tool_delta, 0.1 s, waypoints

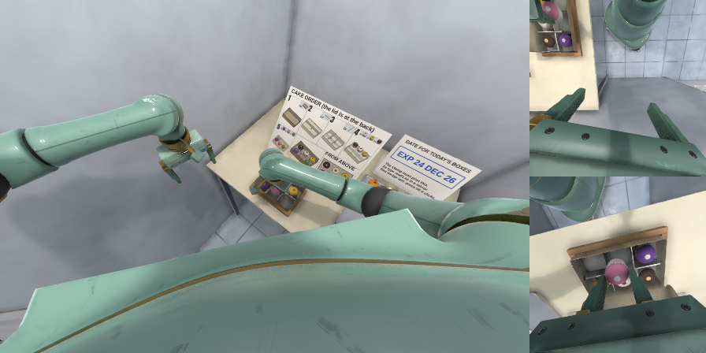R 48 631 303, 11 98 13, -78 0 63, 39. L -216 474 289, 3 100 -4, -80 0 -60, 110. Base. Camera 720, 0 88 48, 100 0 0

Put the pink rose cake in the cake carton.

R501504509499500500498 L501500500501500500501 B500500501
